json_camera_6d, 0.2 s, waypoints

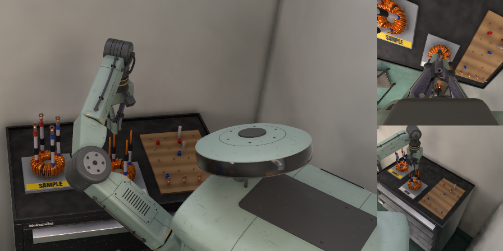R -217 -1 1862, -10 82 56, 81 -26 52, 7. Base. Camera 1244, 10 -82 -56
{"arm": {"position": [-0.217, -0.001, 1.862], "rotation": [-0.575, -0.512, 0.638, 0.812, -0.259, 0.523], "gripper": 0.007}, "base": [0.000, 0.000, 0.000]}

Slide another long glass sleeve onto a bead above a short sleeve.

{"arm": {"position": [-0.221, 0.024, 1.879], "rotation": [-0.575, -0.511, 0.639, 0.812, -0.261, 0.522], "gripper": 0.000}, "base": [0.000, 0.000, 0.000]}
